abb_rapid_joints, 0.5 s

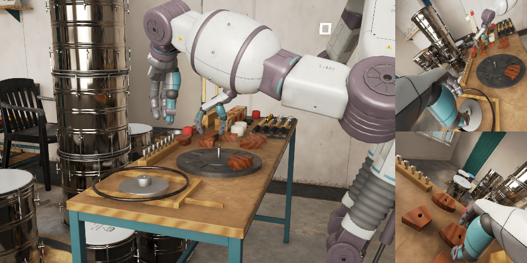R joints 32 47 -45 109 21 -59 45, 606 -225 36, 0 0 -100, 99 12 0, 61, tips 21 18 153, 30 99 155, 6 100 155. L joints 10 47 10 115 73 -81 -35, 520 401 215, 0 0 -100, -64 76 0, 50, tips 21 -23 153, 29 -93 154, 6 -93 154. Torso joints 540. Camera 103 1283 390, 34 -91 -22, -94 -35 1
T_ROB_R: MoveAbsJ [31.6,47.3,-45.1,109.0,20.6,-59.1,44.8], vmax, fine, tool0;
T_ROB_R: g_MoveTo 60.9;
T_ROB_R: Set_thumb [21.4,18.0,153.3];
T_ROB_R: Set_index [29.6,98.7,154.8];
T_ROB_R: Set_middle [6.1,99.9,154.6];
T_ROB_L: MoveAbsJ [10.2,47.1,10.3,115.0,73.4,-80.7,-35.1], vmax, fine, tool0;
T_ROB_L: g_MoveTo 49.9;
T_ROB_L: Set_thumb [21.4,-22.8,152.9];
T_ROB_L: Set_index [29.4,-93.0,154.3];
T_ROB_L: Set_middle [5.5,-93.2,154.3];
Set_torso [539.8];

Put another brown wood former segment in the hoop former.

T_ROB_R: MoveAbsJ [31.2,47.0,-45.2,108.4,19.9,-58.3,44.9], vmax, fine, tool0;
T_ROB_R: g_MoveTo 60.4;
T_ROB_R: Set_thumb [21.3,19.3,153.2];
T_ROB_R: Set_index [29.6,97.2,154.8];
T_ROB_R: Set_middle [6.1,96.2,154.6];
T_ROB_L: g_MoveTo 50.1;
T_ROB_L: Set_thumb [21.6,-22.6,152.9];
T_ROB_L: Set_index [29.4,-92.4,154.3];
T_ROB_L: Set_middle [5.3,-93.7,154.3];
